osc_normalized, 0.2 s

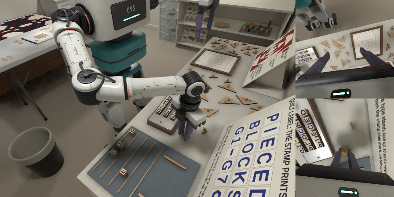R 532 -149 815, 0 0 -100, 94 -34 0, 25. L 339 340 1037, 0 0 -100, 0 100 0, 128. Base. Camera 691 -540 1387, -49 56 -67, 77 63 -4

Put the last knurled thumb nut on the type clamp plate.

[0.001, -0.003, 0.147, -0.013, 0.002, 0.036, 0.77, 0.000, 0.000, 0.000, 0.000, 0.000, 0.000, -1.00, 0.000, 0.000, 0.000]
